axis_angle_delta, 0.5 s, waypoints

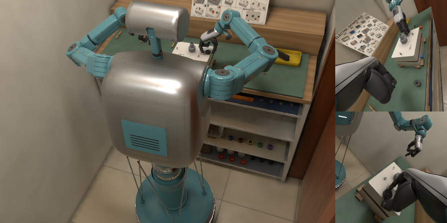R 531 -76 931, 0 1 -100, -9 100 1, 23, tips 15 21 125, 15 73 125, 7 44 74. L 497 234 965, 0 0 -100, -74 67 0, 0, tips 21 -44 80, 17 -48 125, 7 -43 75. Base. Camera -765 -413 1984, 60 29 -74, 32 -94 -10

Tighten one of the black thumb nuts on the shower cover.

right position: 0.0 0.0 -0.1; rotation: -0.75 0.01 -0.66 0.2; gripper: 1.4; thumb: 0.0 0.6 0.0; index: 0.0 -0.5 0.0; middle: 0.0 0.0 0.0
left position: 0.0 0.0 0.0; thumb: 0.0 -0.1 0.0; index: 0.0 0.0 0.0; middle: 0.0 0.0 0.0
